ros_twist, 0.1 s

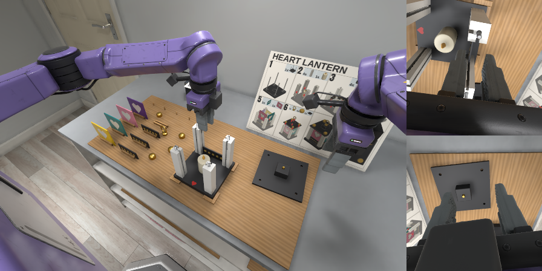R 567 -347 191, 0 0 -100, -98 -19 0, 55. L 525 -20 181, 1 0 -100, 100 1 1, 24. Base. Camera 173 -265 580, 55 41 -73, 55 -83 -5

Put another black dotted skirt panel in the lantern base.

right_twist: {linear: {x: 0.000, y: 0.000, z: 0.000}, angular: {x: 0.00, y: 0.00, z: 0.00}}
right_gripper: {position: 0.055}
left_twist: {linear: {x: -0.014, y: 0.221, z: -0.013}, angular: {x: 0.00, y: 0.00, z: 0.00}}
left_gripper: {position: 0.024}
cmd_vel: {linear: {x: 0.000, y: 0.000}, angular: {z: 0.00}}
